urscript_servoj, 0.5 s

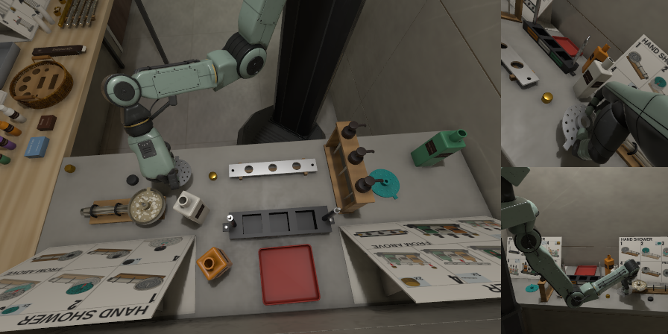R joints 20 20 90 36 -96 -66, 616 -68 851, 1 0 -100, 59 80 0, 18, tips 23 30 129, 23 81 130, 8 54 75, -13 52 68. Torso joints 654. Base. Camera 676 273 1468, -31 -24 -92, -57 82 -3
servoj([0.3562, 0.3509, 1.5664, 0.6203, -1.6795, -1.1467])
rq_move(216)
set_thumb([0.023, 0.030, 0.129])
set_index([0.023, 0.081, 0.130])
set_middle([0.008, 0.054, 0.075])
set_ring([-0.013, 0.052, 0.068])
set_torso([0.654])
set_base([0.000, 0.000, 0.0000])

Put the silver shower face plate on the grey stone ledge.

servoj([0.3619, 0.3062, 1.4962, 0.6164, -1.5970, -1.2149])
rq_move(250)
set_thumb([0.023, 0.034, 0.128])
set_index([0.024, 0.077, 0.129])
set_base([0.000, 0.000, -0.0002])
